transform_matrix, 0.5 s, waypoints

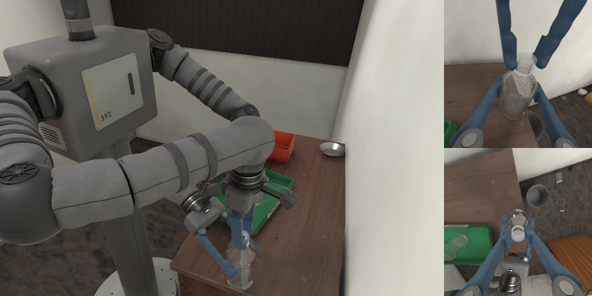R 538 -104 165, 0 0 -100, 7 -100 0, 29. L 543 -105 84, 90 -24 -38, -25 -97 0, 66. Camera 718 -519 695, -41 73 -55, 87 49 0
right matrix: 0.998 0.065 -0.001 0.538 0.065 -0.998 0.002 -0.104 -0.001 -0.002 -1.000 0.165; gripper: 0.029
left matrix: 0.365 -0.254 0.895 0.543 -0.096 -0.967 -0.235 -0.105 0.926 0.000 -0.378 0.084; gripper: 0.066

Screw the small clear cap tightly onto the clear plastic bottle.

right matrix: 0.855 -0.519 0.001 0.538 -0.519 -0.855 -0.001 -0.105 0.001 0.001 -1.000 0.162; gripper: 0.000
left matrix: 0.361 -0.259 0.896 0.543 -0.100 -0.966 -0.239 -0.105 0.927 -0.004 -0.374 0.084; gripper: 0.057
